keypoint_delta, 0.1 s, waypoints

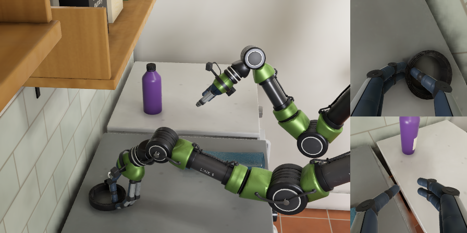R 89 848 1634, -52 74 43, 54 -11 83, 36, tips 0 -27 145, 12 26 147, -12 26 147. L -172 945 1203, -35 93 -15, -74 -18 65, 8, tips 0 12 145, 12 -13 147, -12 -14 146. Camera 970, -1 49 87, 100 1 0

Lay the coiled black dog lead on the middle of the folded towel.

R500498501499503494503502502t500500500i500500500m500500500 L499500501508502493495499504t500486493i500513495m500513495
